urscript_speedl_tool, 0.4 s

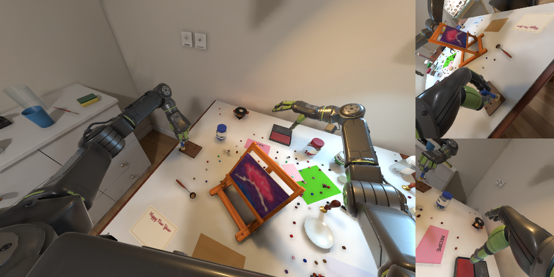R 355 426 504, -35 87 35, -63 -50 59, 96, tips 15 -12 123, 21 106 124, 4 106 125, -13 107 122, -28 104 102. L -133 502 448, 0 100 1, -68 0 73, 7, tips 16 -35 124, 24 -56 125, 5 -59 126, -10 -43 56, -22 -42 51. Base. Head 10 48. Camera 593, 0 74 67, 100 0 0

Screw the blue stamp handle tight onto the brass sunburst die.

speedl(in_tool([-0.001, 0.000, 0.001, 0.00, 0.00, 0.00]), a=5) # right
rq_move(0) # right
set_thumb([0.000, 0.000, 0.000]) # right
set_index([0.000, 0.000, 0.000]) # right
set_middle([0.000, 0.000, 0.000]) # right
set_ring([0.000, 0.000, 0.000]) # right
set_little([0.000, 0.000, 0.000]) # right
speedl(in_tool([-0.001, 0.001, 0.001, 0.00, 0.00, 0.00]), a=5) # left
rq_move(180) # left
set_thumb([0.000, 0.025, 0.001]) # left
set_index([0.000, -0.026, 0.000]) # left
set_middle([0.002, -0.020, 0.000]) # left
set_ring([0.001, 0.003, 0.013]) # left
set_little([-0.001, 0.003, 0.011]) # left
set_base([0.000, 0.000, 0.000])
set_head([0.00, 0.00])
